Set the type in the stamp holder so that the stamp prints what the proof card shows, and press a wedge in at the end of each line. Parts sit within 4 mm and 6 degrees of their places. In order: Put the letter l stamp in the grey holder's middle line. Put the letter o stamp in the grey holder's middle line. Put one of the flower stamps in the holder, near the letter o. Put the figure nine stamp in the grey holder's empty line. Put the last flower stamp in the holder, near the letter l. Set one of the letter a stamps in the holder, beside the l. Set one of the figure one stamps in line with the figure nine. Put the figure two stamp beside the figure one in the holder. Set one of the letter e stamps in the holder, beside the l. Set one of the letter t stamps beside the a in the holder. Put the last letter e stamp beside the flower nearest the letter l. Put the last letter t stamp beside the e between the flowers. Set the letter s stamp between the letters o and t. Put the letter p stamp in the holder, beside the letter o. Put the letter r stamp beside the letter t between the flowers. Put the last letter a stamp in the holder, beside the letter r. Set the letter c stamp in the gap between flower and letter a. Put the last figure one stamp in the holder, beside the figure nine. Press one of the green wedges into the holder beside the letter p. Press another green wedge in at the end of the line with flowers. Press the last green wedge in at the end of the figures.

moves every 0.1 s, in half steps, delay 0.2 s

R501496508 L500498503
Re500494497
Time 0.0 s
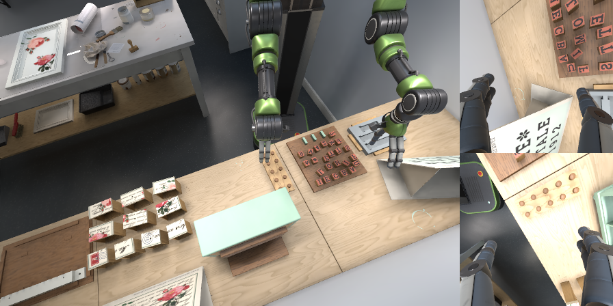C563 R514682353500600500499500400126t500425646i512574647m488574647e515595416 L624681337499588452501548588126t500575645i512426647m488426647e626623436

Re501496498
Re500502500
Re500498500
R499494510e500496500
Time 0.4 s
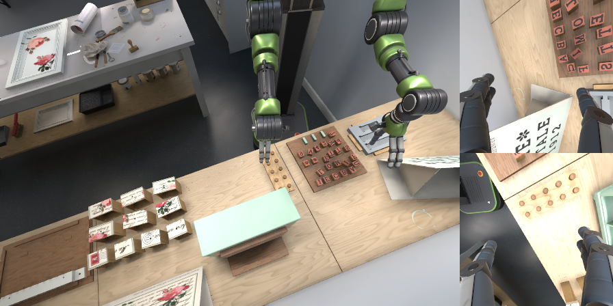C563 R514682353500600500499500400126t500425646i512574647m488574647e515594416 L624681337499588452501548588126t500575645i512426647m488426647e626623436

hold
hold
hold
R498498509 L499498504
R491506508497502500500 L492500506500498500500
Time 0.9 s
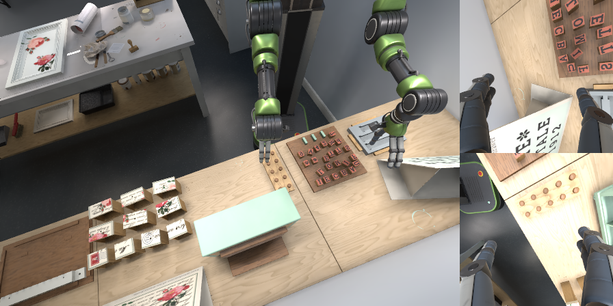C563 R514682353500600500499500400126t500425646i512574647m488574647e515595416 L624681337499588452501548588126t500575645i512426647m488426647e626623436

R479516509492504501500 L484502510
R465530510487506500500 L476506513502494501500
R454542514484510500500 L469508518502494501500
R442548516480512502500 L459510523503490500500
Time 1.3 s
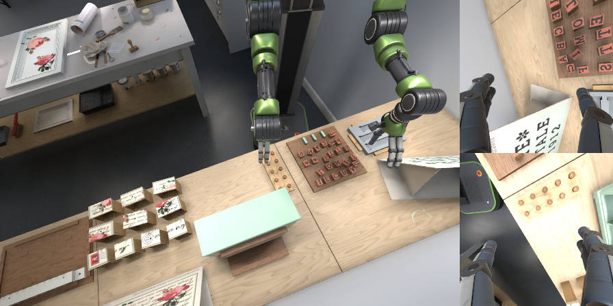C563 R512684353500600498497498400126t500425646i512574647m488574647e513600419 L623681338500588452500548588126t500575645i512426647m488426647e625624437

R434554523477514502500 L452512525503490500500
R426558529473514504500 L448514527503488500500
R420556539471516504500 L444516529504488501500
R418550551469518505500 L439520532504488501500
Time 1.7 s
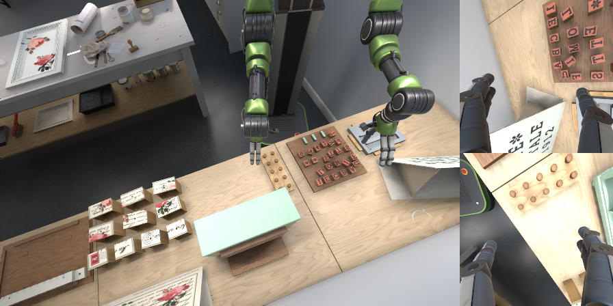C563 R503692354499599488491488401126t500425646i512574647m488574647e509614429 L617683341502588453496547588126t500575645i512426647m488426647e622625439

R417542564469518505500 L436520532504486501500
R420532576468518507500 L432520534504486501500
R422522586467520508500 L429518534504484501500
R429510597467520508500 L428520536504486501500
